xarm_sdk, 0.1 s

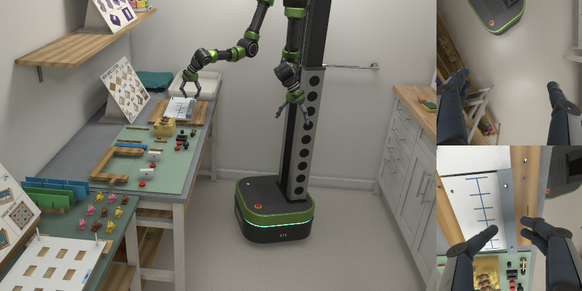R 571 25 129, -2 1 -100, -97 23 2, 37, tips 0 -28 145, 12 27 146, -12 26 146. L 137 488 168, 0 -6 -100, -78 62 -4, 126, tips 0 75 145, 12 -74 147, -12 -74 147. Base. Camera 847 2204 949, -18 -87 -46, -98 19 3
right.set_servo_cartesian([570.8, 24.6, 129.1, 178.6, 0.3, -103.4])
right.set_gripper_position(250)
right.move_thumb(0.0, -27.6, 145.2)
right.move_index(11.5, 26.7, 146.3)
right.move_middle(-11.5, 26.4, 146.5)
left.set_servo_cartesian([137.0, 487.6, 167.5, -177.9, -2.8, -128.5])
left.set_gripper_position(850)
left.move_thumb(0.0, 75.2, 145.4)
left.move_index(11.5, -74.1, 146.5)
left.move_middle(-11.5, -74.1, 146.5)
base.move(0.0, 0.0, 0.0)

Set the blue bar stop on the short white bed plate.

right.set_servo_cartesian([570.4, 22.9, 129.2, 178.6, 0.3, -103.4])
right.set_gripper_position(253)
right.move_thumb(0.0, -27.8, 145.2)
right.move_index(11.5, 27.0, 146.3)
right.move_middle(-11.5, 27.0, 146.5)
left.set_servo_cartesian([136.6, 486.0, 168.3, -177.9, -2.8, -128.5])
base.move(4.3, 8.6, 0.0)
